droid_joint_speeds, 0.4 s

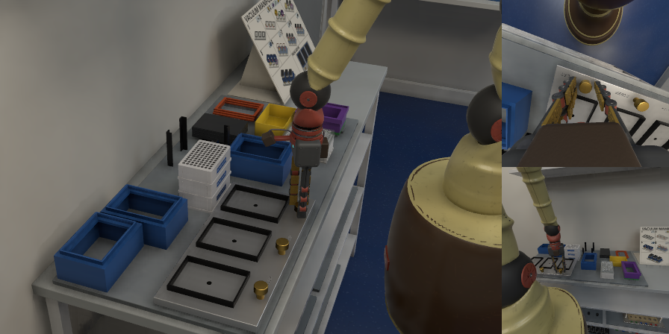R joints 5 -1 40 117 0 24 166, 405 -35 927, 0 0 -100, -14 99 0, 39. Torso joints 262. Base. Camera 443 1133 1752, 5 -84 -53, -100 -8 3

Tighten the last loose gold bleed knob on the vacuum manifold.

[0.00, 0.00, 0.00, 0.00, -0.01, 0.00, -0.65, 0.70, 0.000, 0.000, 0.000, 0.000]
